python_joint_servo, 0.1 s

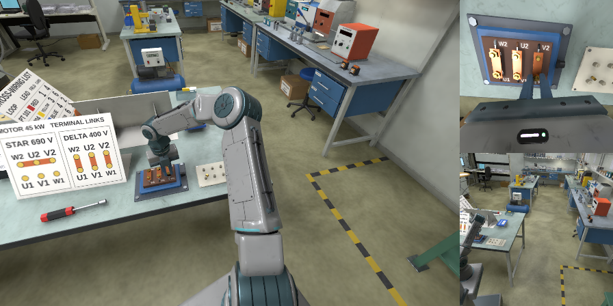R joints 28 55 50 89 -47 59 -140, 631 28 72, 0 0 -100, -9 -100 0, 12. Torso joints 555. Base. Camera -5 108 722, 63 -38 -68, -51 -86 0
arm.servo_j([0.494, 0.953, 0.869, 1.559, -0.821, 1.026, -2.435])
arm.gripper.move(0.012)
torso.move(0.555)
base.move(0.000, 0.000, 0.000)

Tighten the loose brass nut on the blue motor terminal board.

arm.servo_j([0.467, 0.933, 0.819, 1.558, -0.776, 1.002, -2.130])
arm.gripper.move(0.007)
torso.move(0.556)
